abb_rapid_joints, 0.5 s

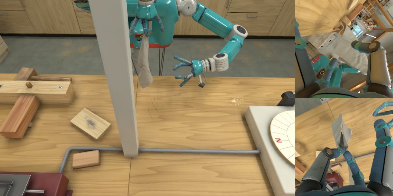R joints 122 20 -71 68 118 -102 54, 387 57 1219, 0 0 -100, 91 41 0, 0, tips 0 -5 123, 75 0 122, 0 7 123, -84 0 118. L joints 25 67 -27 109 -42 53 16, 414 205 1021, 8 -96 -25, 100 8 1, 44, tips 0 29 123, 96 0 109, 0 -29 123, -95 0 110. Torso joints 455. Camera 1118 84 1642, -65 -2 -76, -3 100 0
T_ROB_R: MoveAbsJ [122.2,20.3,-70.7,68.1,118.2,-101.7,54.1], vmax, fine, tool0;
T_ROB_R: g_MoveTo 0.0;
T_ROB_R: Set_thumb [0.0,-5.2,123.4];
T_ROB_R: Set_index [75.1,0.0,121.9];
T_ROB_R: Set_middle [0.0,7.3,122.8];
T_ROB_R: Set_ring [-83.7,0.0,118.4];
T_ROB_L: MoveAbsJ [25.1,66.6,-26.9,108.8,-41.8,52.9,16.3], vmax, fine, tool0;
T_ROB_L: g_MoveTo 44.1;
T_ROB_L: Set_thumb [0.0,28.9,123.1];
T_ROB_L: Set_index [96.1,0.0,108.6];
T_ROB_L: Set_middle [0.0,-28.5,123.2];
T_ROB_L: Set_ring [-94.6,0.0,110.1];
Set_torso [454.9];

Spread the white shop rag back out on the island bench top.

T_ROB_R: MoveAbsJ [122.3,20.2,-70.7,68.0,118.2,-101.8,54.1], vmax, fine, tool0;
T_ROB_R: Set_thumb [0.0,9.2,114.0];
T_ROB_R: Set_index [75.6,0.0,121.5];
T_ROB_R: Set_middle [0.0,-12.6,109.8];
T_ROB_R: Set_ring [-84.1,0.0,118.1];
T_ROB_L: Set_thumb [0.0,28.5,123.1];
T_ROB_L: Set_index [95.5,0.0,108.9];
T_ROB_L: Set_middle [0.0,-28.7,123.2];
T_ROB_L: Set_ring [-97.1,0.0,107.7];
